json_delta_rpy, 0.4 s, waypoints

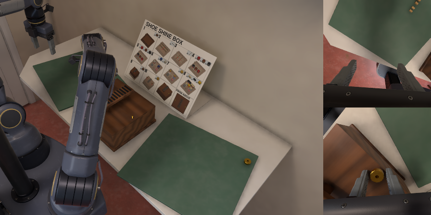R 420 143 1016, 0 0 -100, 65 76 0, 35. L 355 407 1119, 0 0 -100, 26 -96 0, 80. Base. Camera -108 -627 1825, 55 44 -71, 66 -75 5

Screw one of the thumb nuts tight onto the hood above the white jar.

{"right": {"position": {"x": 0.8, "y": 0.8, "z": -0.7}, "rotation": {"roll": -0.1, "pitch": 0.2, "yaw": 51.8}}, "left": {"position": {"x": 0.2, "y": -0.2, "z": 0.0}}, "base": {"forward": 0.0, "left": -0.1, "turn_left": 0.0}}
